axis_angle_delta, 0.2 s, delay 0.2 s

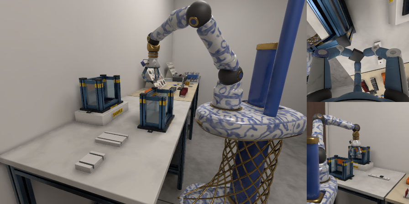R 411 -243 204, 1 -2 -100, 18 -98 2, 31, tips 0 -23 131, 20 11 132, -21 12 133. Base. Camera 603 699 355, -20 -94 -28, -98 20 1

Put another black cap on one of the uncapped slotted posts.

position: -0.2 9.7 1.3; rotation: 0.00 0.04 1.00 19.8; gripper: 1.6; thumb: 0.0 1.2 -0.7; index: -2.1 -1.1 -1.6; middle: 2.3 -1.1 -1.7
base: 0.0 0.0 0.0
